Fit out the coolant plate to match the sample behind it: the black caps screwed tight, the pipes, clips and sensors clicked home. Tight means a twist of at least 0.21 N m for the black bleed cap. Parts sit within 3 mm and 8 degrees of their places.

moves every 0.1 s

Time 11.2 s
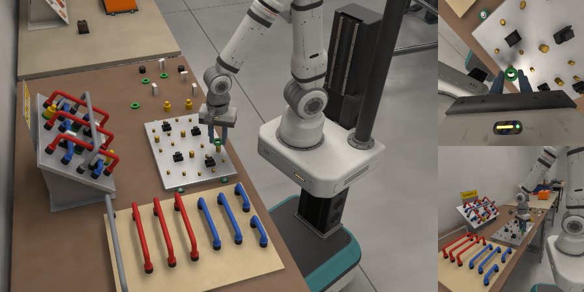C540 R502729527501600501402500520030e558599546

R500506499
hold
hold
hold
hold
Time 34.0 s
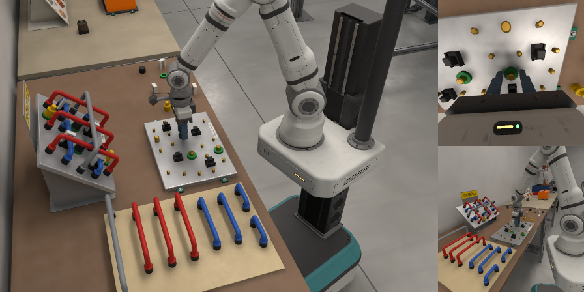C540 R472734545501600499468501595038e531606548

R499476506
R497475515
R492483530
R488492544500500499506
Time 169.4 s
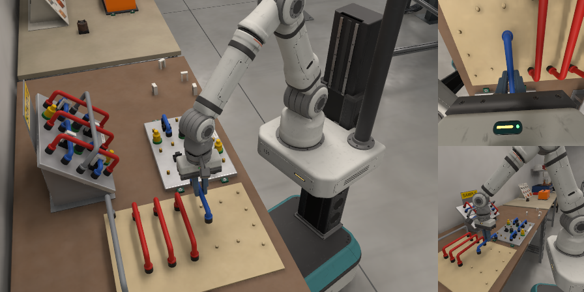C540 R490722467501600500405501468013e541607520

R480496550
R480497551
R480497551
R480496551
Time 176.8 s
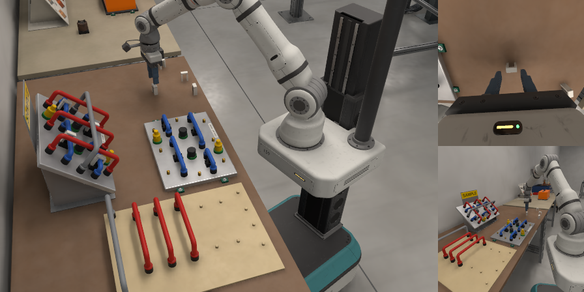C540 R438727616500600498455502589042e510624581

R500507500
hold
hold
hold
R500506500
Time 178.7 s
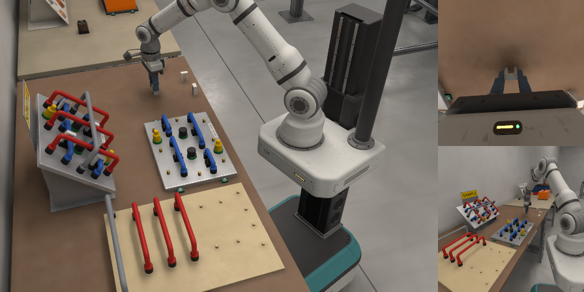C540 R438735616501600499455501589027e508627582

R501492499500499500500
R503484495500498500500
R510479480501493500500
R518481464500486500500
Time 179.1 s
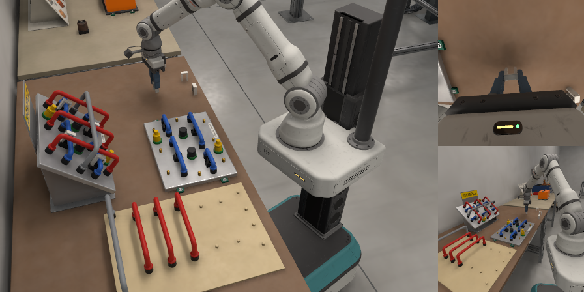C540 R441729611501600499449501586027e511623579

R524485453500482500500
R527490450500481500500
R527492449500480500500
R527492448499480500500
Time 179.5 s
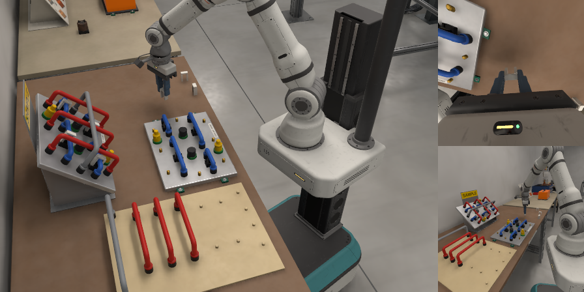C540 R452725591500600500427500568027e521613568

R527492448499480499500
R527492448500481499500
R527492448500480499500
R527492448499480500500
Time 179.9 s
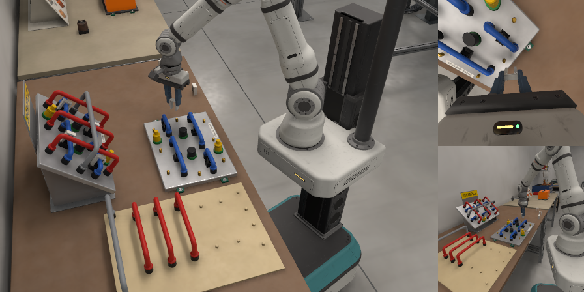C540 R464722570501600500411500545027e533606558

R527492448499480500500
R527492448499481500500
R527492448499481499500
R527492448499480499500
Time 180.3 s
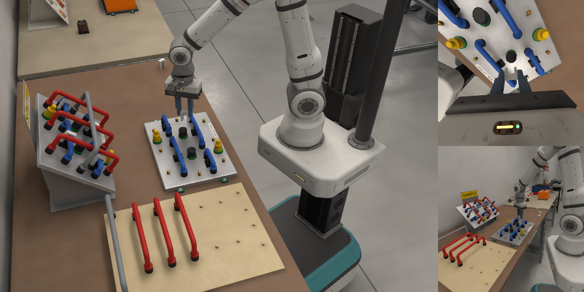C540 R475719549501600500402501519027e545601550

R527492448500480500500
R527492447500480500500
R527492447499480499500
R526492448499480499500
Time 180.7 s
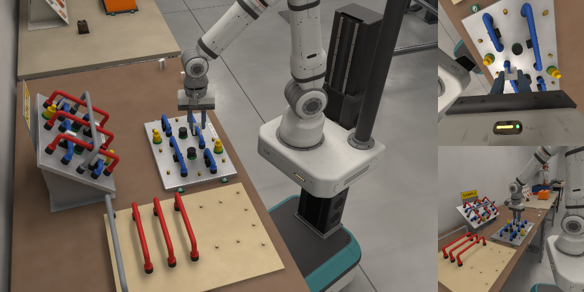C540 R487716528501600501400501490027e555599546

R526493449499481499500
R524495453499483500500
R517502467499488499500
R509509481499493499500
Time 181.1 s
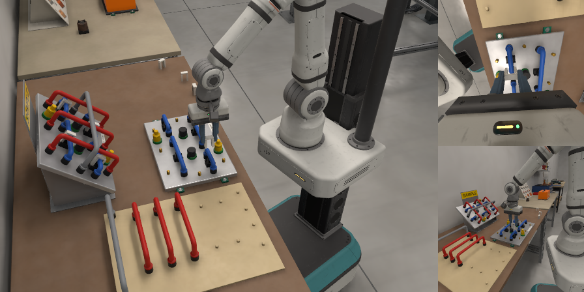C540 R496715512501600501405501470027e560598545

R503513492
R500512497
hold
hold
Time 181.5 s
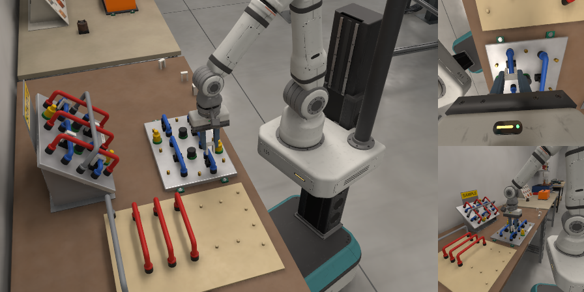C540 R496719510501600500405501469027e557599543

hold
R500500500
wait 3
R500505501
R499512501500499501500
R499517501
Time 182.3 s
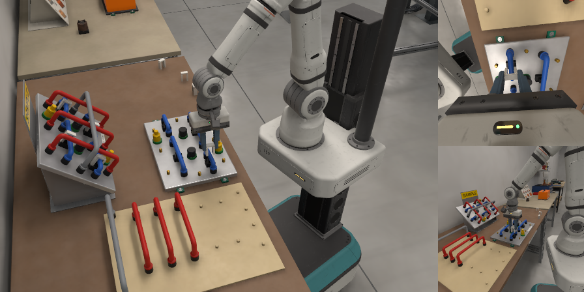C540 R496721511501600500405501468027e555599542

R500519500
R500518500
R500517500
R500513500
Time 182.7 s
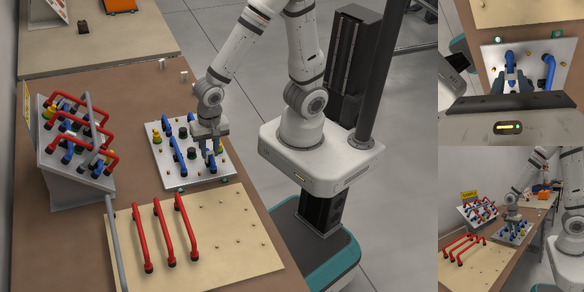C540 R496729511500600500405500468027e550601539

R500511500
hold
R500511500
hold
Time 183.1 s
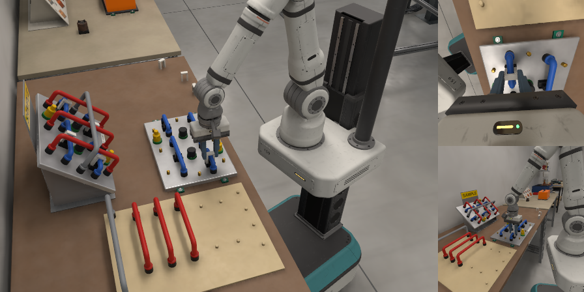C540 R496729511500600500405500468027e549600539

hold
R500504500
R500498500
R500496500
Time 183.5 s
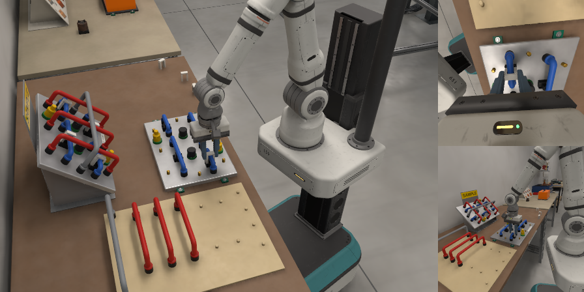C540 R496729511500600500405500468027e550601539

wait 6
R500498500500500500510
R500500500500500500509
hold
hold
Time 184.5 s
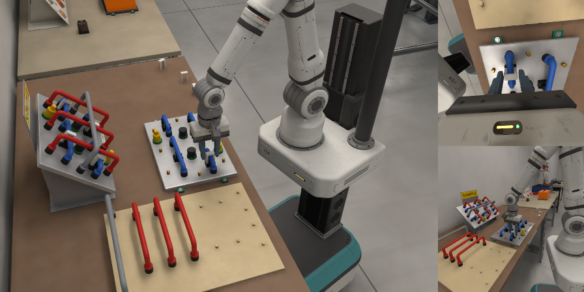C540 R496729511500600500405500468036e550600539

hold
hold
hold
R500491500
R500481501
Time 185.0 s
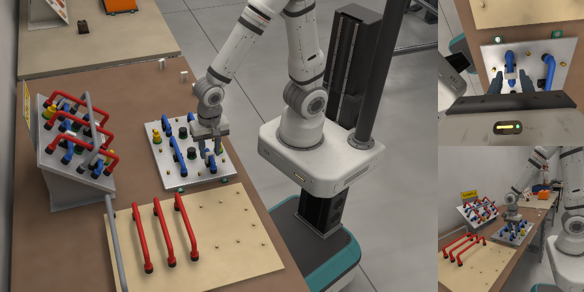C540 R496726511500600500405500468036e551600540

R499471505
R498469512501501500500
R494477529
R490488545500501500500
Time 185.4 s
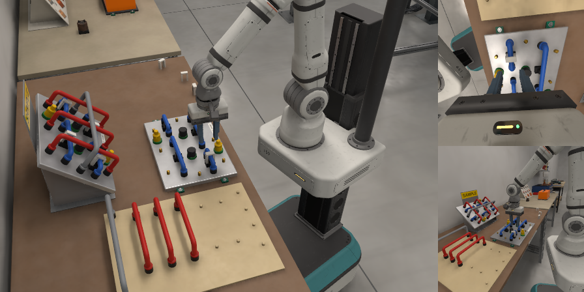C540 R494716519500600500405500469036e559598545

R487497555
R487502557500501500505
R488504557501502500500
R488504557
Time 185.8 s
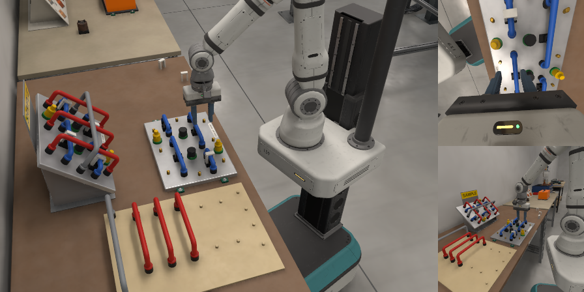C540 R489716541500600499404500471041e560598548

R487504557501501500500
R487504557501501500500
R487504557501501500500
R487504557501501500500
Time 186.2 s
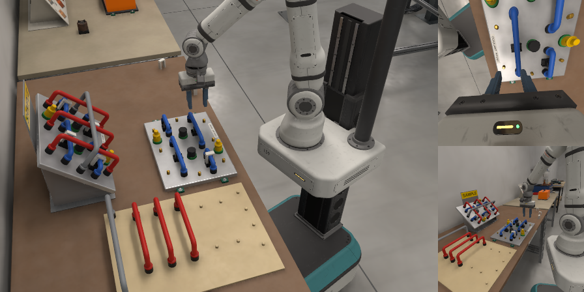C540 R483718564500600499404500472041e554599552

R487504557501502500500
R487504558
R488505558501501500500
R488505557501501500500
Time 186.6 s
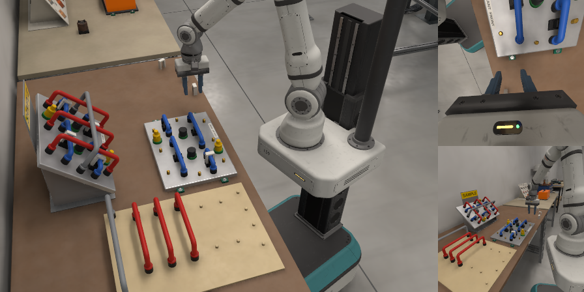C540 R478719587500600499403500474041e545602560

R487504557
R487504557500502500500
R487505557
R487505556
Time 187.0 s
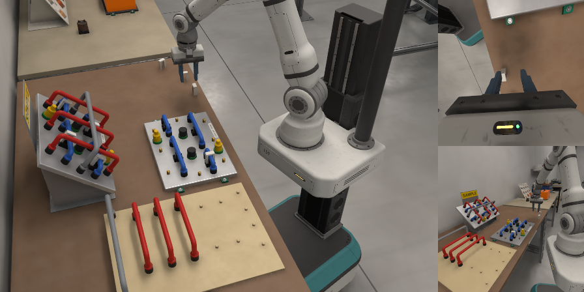C540 R472721610500600498403500476041e536606571

R488504556501501500500
R488504556501502500500
R488505555
R489506550
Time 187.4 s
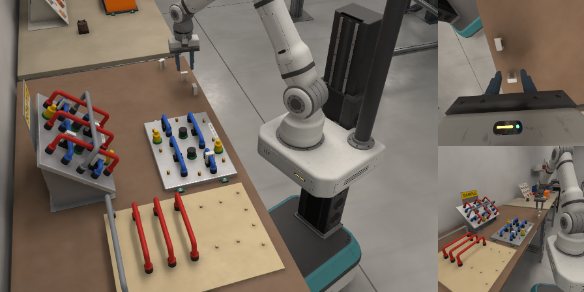C540 R467722633500600499403500478041e528613583

R492510535501501500500
R495514519
R498515506
R500512501
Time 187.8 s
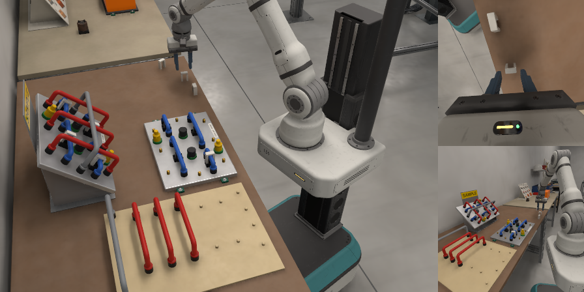C540 R465728640500600499402500478041e524619590

R500506500
R500502500
hold
hold
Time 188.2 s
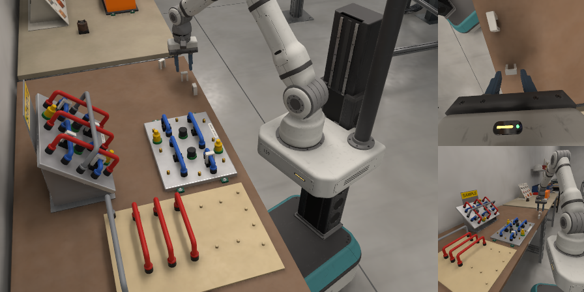C540 R465729640500600499402500478041e524619591

R500507500
R499514500
R499517500
R500514500
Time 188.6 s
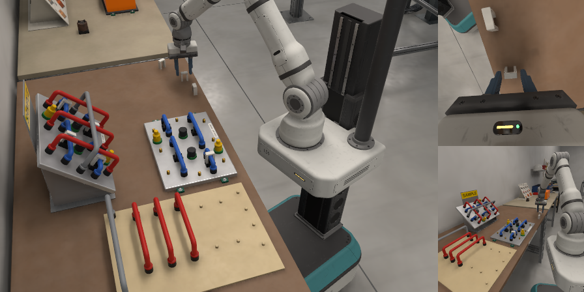C540 R465734640500600499402500478041e522621592

hold
hold
R500500500
R500500500500500500460
hold
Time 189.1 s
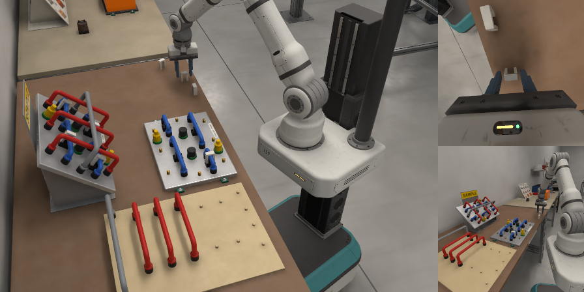C540 R465735640500600499402500478041e521622592

R500500500
hold
hold
hold
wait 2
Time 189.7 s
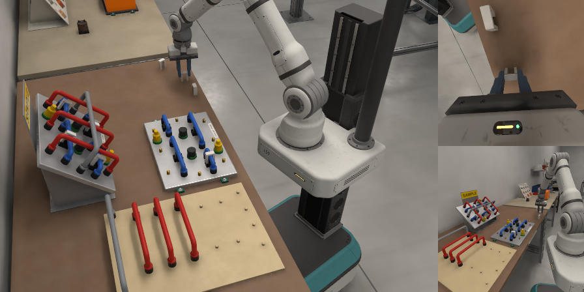C540 R465735640500600499402500478027e521622592

R500494499
R500488497
R500485484500499500500
R501487469
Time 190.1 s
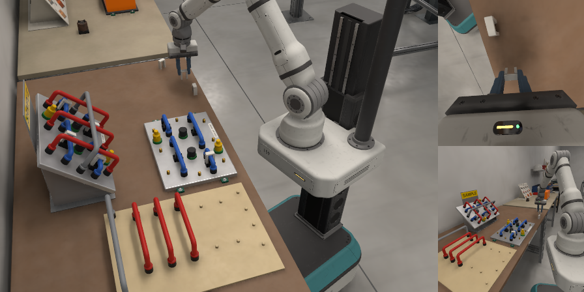C540 R465731636500600499403500478027e523619590

R501489454500499500500
R501490447
R501491444499499500500
R501492444499498500500
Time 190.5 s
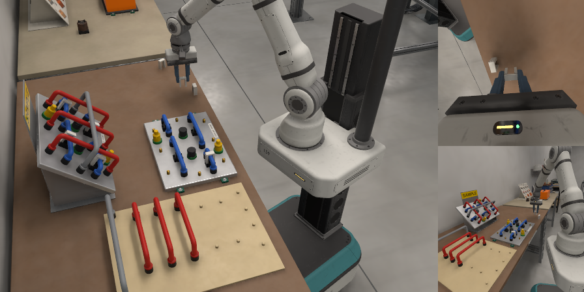C540 R466727614500600500403500476027e527612578

R502492444
R502492444500499500500
R501491444500499500500
R501491444499498500500
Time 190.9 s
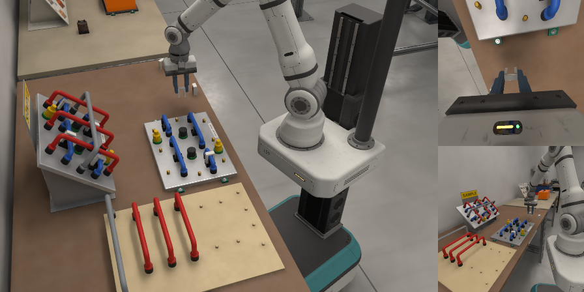C540 R467724592500600500403500474027e532607566

R501492444
R502492444499499500500
R501492443
R501491443499498499500
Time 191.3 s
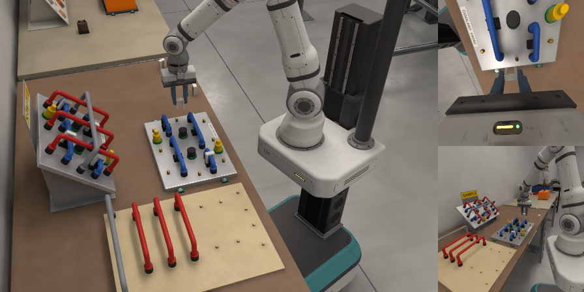C540 R468720568500600500404500473027e538604557

R501492443
R501492444499499500500
R501492443500499500500
R501491443500498500500
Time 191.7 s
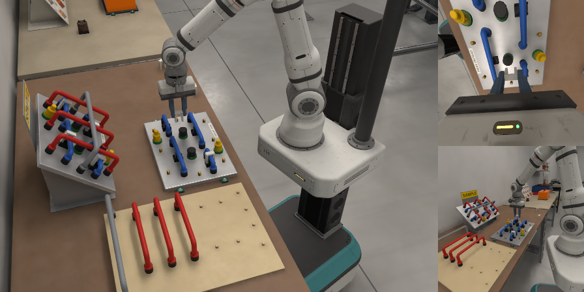C540 R469717545501600501404501471027e541602550

R501492443
R501492444499499500500
R501493446499499500500
R501495451499499500500
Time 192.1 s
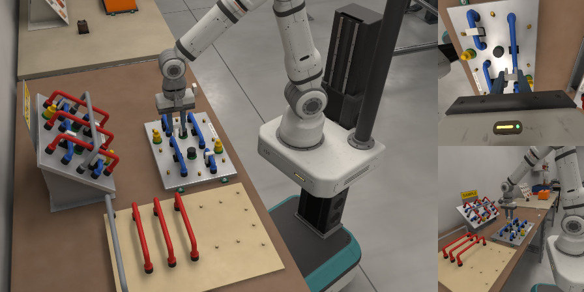C540 R470714523501600501405501469027e543602543

R500502466499499500500
R499510482
R499513494
R500511498
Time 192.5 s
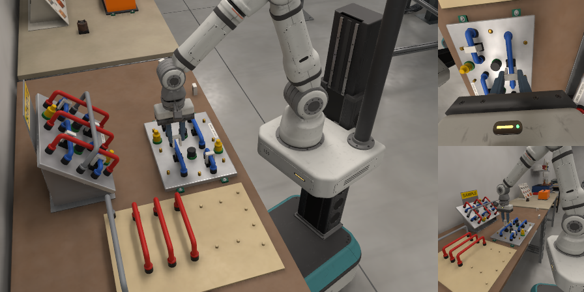C540 R470718516501600500405501468027e540603540

R500506500
hold
R500500500
hold
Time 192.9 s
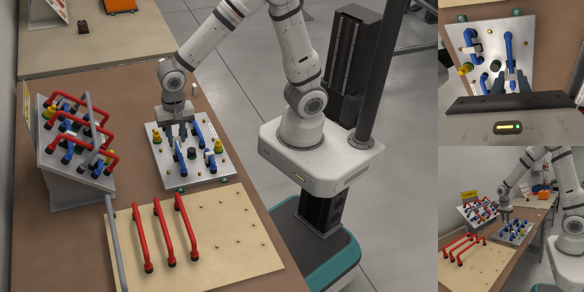C540 R470719516501600500405501468027e539603540

hold
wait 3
R500505501
R500511501
R500517500
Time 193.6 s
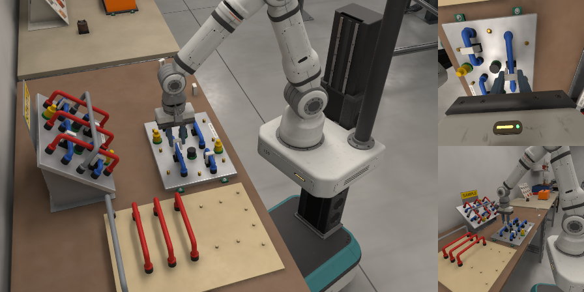C540 R470722516501600500405501468027e538604539

R500519500
R500519500
R500516500
R500513500
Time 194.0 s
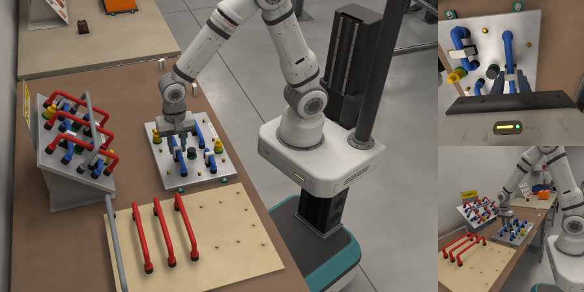C540 R470729516501600500405501468027e533606538

R500510500
R500510500
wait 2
R500503500
R500497500
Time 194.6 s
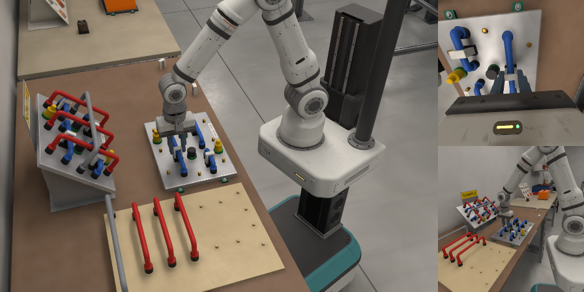C540 R470729516501600500405501468027e533606537

R500496500
hold
hold
hold
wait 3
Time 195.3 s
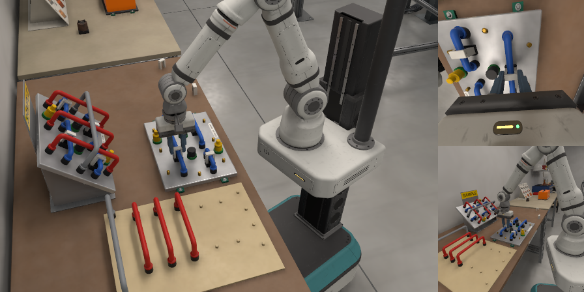C540 R470729516501600500405501468027e533606538

R500498500500500500510
R500499500500500500509
hold
hold
hold
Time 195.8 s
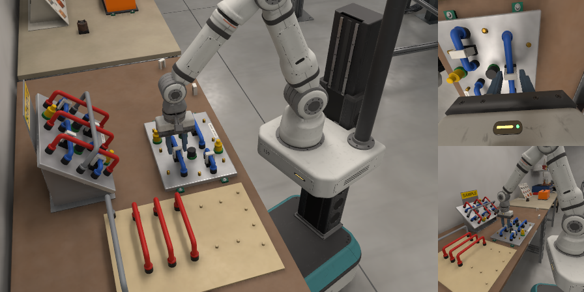C540 R470728516501600500405501468036e533606538

R501501501
hold
hold
hold
R500491500
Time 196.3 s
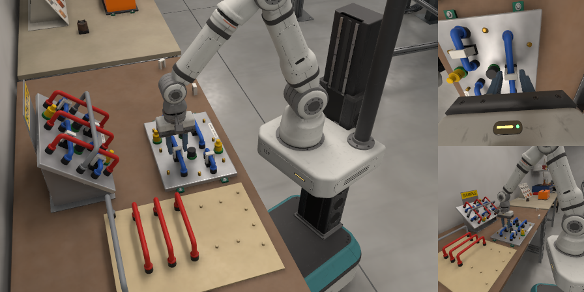C540 R470729516501600500405501468036e533606538

R500482501
R500475506500502500500
R501476513500506500500
R502483525500512500500
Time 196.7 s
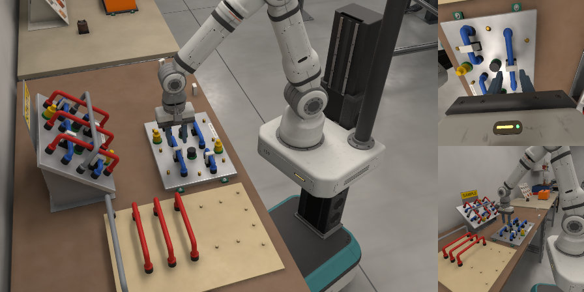C540 R470720519501600500404501472036e539603540

R503493536500516500505
R504500542500519500500
R503501543501519500500
R504502543501519500500
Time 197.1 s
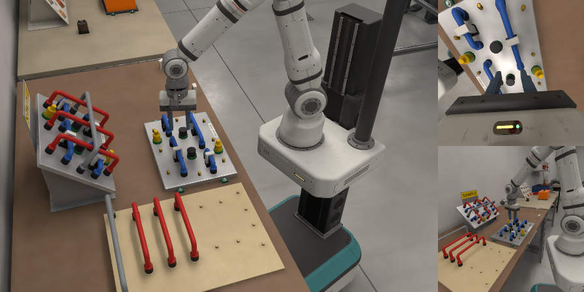C540 R471719534501600500400501497041e542602546

R503502543500519500500
R503502543500519500500
R504502543501520500500
R504502543501520500500
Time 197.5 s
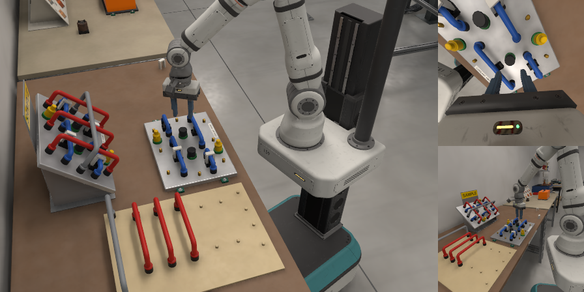C540 R473720552500600499403501524041e543602551

R504502543501519500500
R503502543500519500500
R503502543500519500500
R503502543501519500500
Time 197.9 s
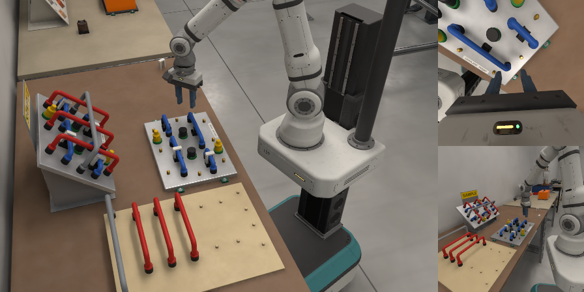C540 R474720570500600499413501550041e543602556

R504502543501519500500
R504502543501519500500
R503502543500519500500
R503502543500519500500
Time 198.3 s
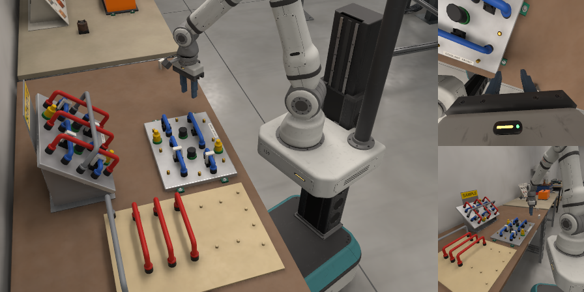C540 R475721587500600499430501571041e541603562

R504503543500520500500
R504502543501520499500
R504502542501519499500
R503503541501518500500
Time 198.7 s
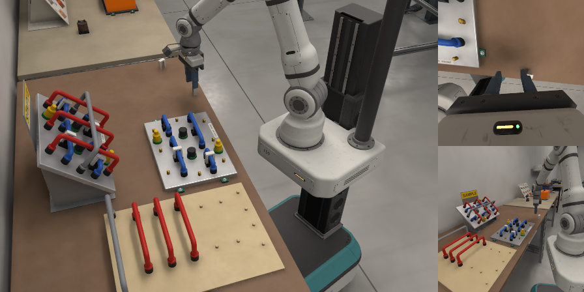C540 R476722605501600499453501588041e538605569

R503505538500517500500
R502509527500512500500
R501513514501507500500
R500513505
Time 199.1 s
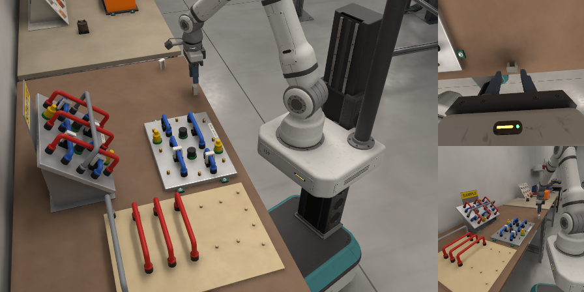C540 R477726616500600499469501595041e535608576

R501511501
R500507500
hold
hold
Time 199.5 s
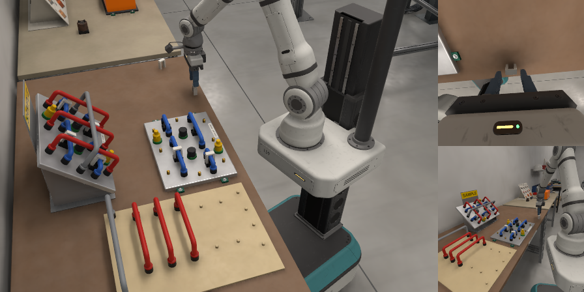C540 R477729617500600500470501595041e533609577

hold
R500503500499501500500
R500506500499503500500
R500511500
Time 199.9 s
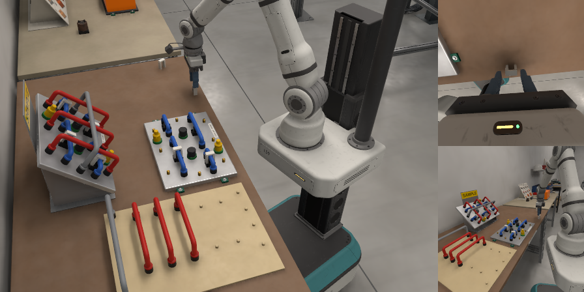C540 R477730617500600499472501596041e532609578

R500513500
R500512500
R500509500
R500506500
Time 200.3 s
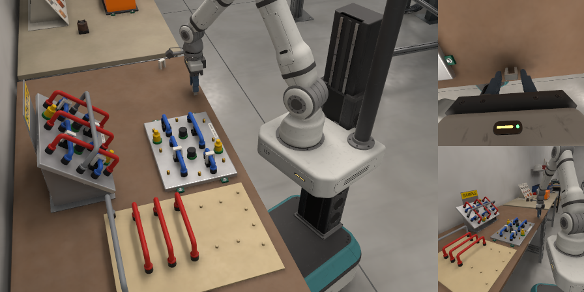C540 R477735617500600499472501596041e530611579

hold
R500500500
R501499500500500500460
hold
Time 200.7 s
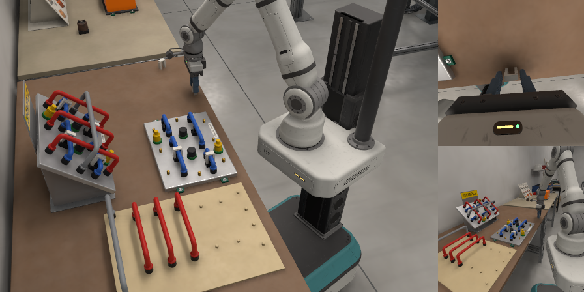C540 R477735617500600499472501596034e530611580

hold
hold
hold
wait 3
R500493498500501500500
